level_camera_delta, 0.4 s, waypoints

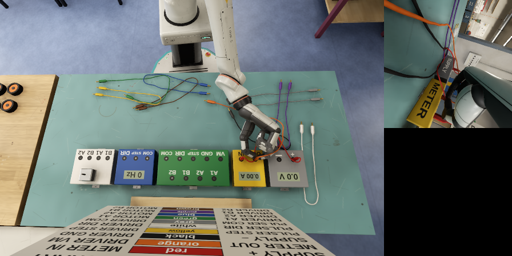R 195 703 115, -16 34 -93, 98 0 -17, 0, tips 22 54 155, 26 78 158, 9 64 89, -15 61 80, -31 59 72. Base. Camera 774, -4 95 32, 100 5 0

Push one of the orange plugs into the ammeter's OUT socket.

R500497500501500500500t503506497i501493496m500500501r500500501l501499500 B500499500
